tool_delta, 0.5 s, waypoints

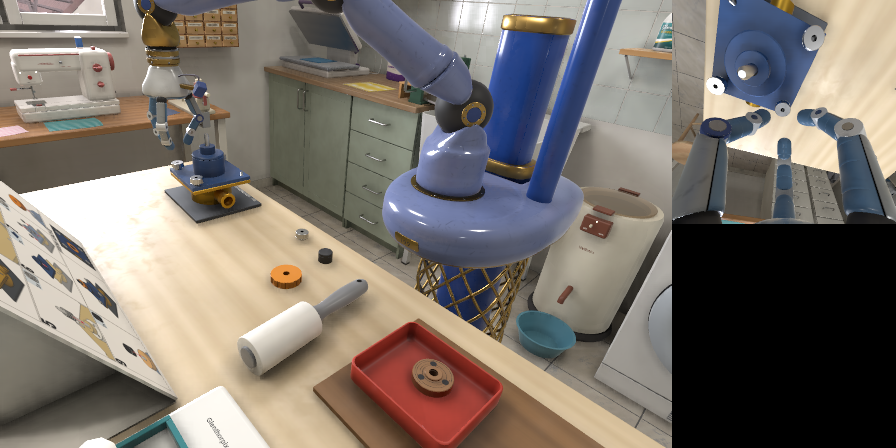R -326 275 836, 0 100 0, -85 0 -52, 36, tips 0 -26 147, 22 13 146, -22 13 146. Base. Camera 410, 3 48 88, 100 -6 0

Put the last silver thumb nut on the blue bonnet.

R541474444500500498499i500500501m500500500 B500500500
